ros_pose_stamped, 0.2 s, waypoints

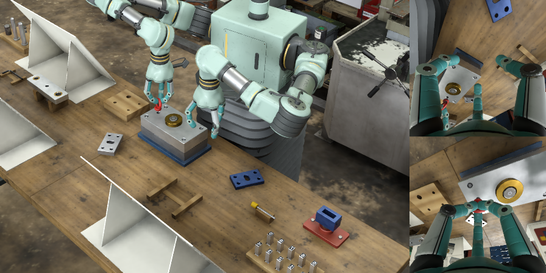R 336 -176 143, 1 -3 -100, 85 53 0, 5, tips 0 -8 145, 7 4 145, -13 8 145. L 383 51 164, 0 0 -100, 57 82 0, 76, tips 0 46 147, 40 -23 147, -40 -23 147. Camera 1532 830 1243, -64 -44 -63, -57 82 1
right_pose: {position: {x: 0.3357, y: -0.1762, z: 0.1429}, orientation: {x: 0.486, y: 0.874, z: -0.008, w: 0.013}}
right_gripper: {position: 0.0048}
right_thumb: {thumb_x: 0.0000, thumb_y: -0.0081, thumb_z: 0.1447}
right_index: {index_x: 0.0070, index_y: 0.0037, index_z: 0.1454}
right_middle: {middle_x: -0.0128, middle_y: 0.0081, middle_z: 0.1454}
left_pose: {position: {x: 0.3833, y: 0.0507, z: 0.1637}, orientation: {x: 0.299, y: 0.954, z: -0.001, w: 0.002}}
left_gripper: {position: 0.0763}
left_thumb: {thumb_x: 0.0000, thumb_y: 0.0457, thumb_z: 0.1468}
left_index: {index_x: 0.0400, index_y: -0.0231, index_z: 0.1468}
left_middle: {middle_x: -0.0404, middle_y: -0.0231, middle_z: 0.1467}

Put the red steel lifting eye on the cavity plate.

right_pose: {position: {x: 0.3350, y: -0.1748, z: 0.1397}, orientation: {x: 0.486, y: 0.874, z: -0.008, w: 0.013}}
right_gripper: {position: 0.0000}
right_thumb: {thumb_x: -0.0010, thumb_y: -0.0020, thumb_z: 0.1412}
right_index: {index_x: -0.0014, index_y: 0.0044, index_z: 0.1419}
right_middle: {middle_x: 0.0019, middle_y: -0.0012, middle_z: 0.1364}
left_pose: {position: {x: 0.3834, y: 0.0506, z: 0.1637}, orientation: {x: 0.300, y: 0.954, z: -0.001, w: 0.002}}
left_gripper: {position: 0.0759}
left_thumb: {thumb_x: 0.0000, thumb_y: 0.0452, thumb_z: 0.1468}
left_index: {index_x: 0.0404, index_y: -0.0237, index_z: 0.1466}
left_middle: {middle_x: -0.0407, middle_y: -0.0234, middle_z: 0.1467}
